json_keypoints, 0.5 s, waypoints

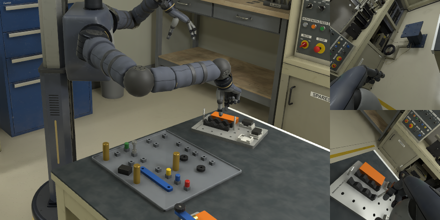R 557 -257 124, 0 -1 -100, 52 85 0, 23, tips 14 20 124, 15 73 125, 7 43 73, -10 40 64, -21 39 58. L 423 293 256, 0 0 -100, -100 0 0, 96, tips 15 12 123, 21 -106 124, 4 -106 125, -12 -107 122, -28 -104 102. Base. Camera 275 -1794 802, 4 91 -41, 100 -3 3
{"right": {"points": [556.2, -256.4, 243.9, 545.6, -275.5, 124.0, 568.0, -238.7, 123.9], "thumb": [14.4, 20.3, 124.1], "index": [14.8, 73.2, 125.4], "middle": [6.5, 43.4, 73.2], "ring": [-9.8, 40.2, 63.8], "little": [-21.0, 38.8, 58.4]}, "left": {"points": [422.8, 293.3, 375.9, 364.7, 293.2, 256.0, 480.7, 293.2, 255.8], "thumb": [15.1, 12.0, 123.1], "index": [21.1, -105.7, 124.2], "middle": [4.0, -106.2, 125.3], "ring": [-12.5, -106.9, 121.5], "little": [-28.1, -104.4, 102.2]}, "base": [0.0, 0.0, 0.000]}

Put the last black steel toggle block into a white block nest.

{"right": {"points": [394.4, -374.2, 224.6, 383.8, -394.0, 104.8, 403.9, -356.0, 104.5], "thumb": [14.5, 21.0, 124.2], "index": [14.8, 72.9, 125.4], "middle": [6.5, 43.5, 74.1], "ring": [-9.8, 40.2, 65.8], "little": [-20.9, 38.8, 59.0]}, "left": {"points": [422.7, 293.3, 375.9, 364.7, 293.3, 256.0, 480.7, 293.3, 255.9]}, "base": [0.1, 0.0, 0.000]}
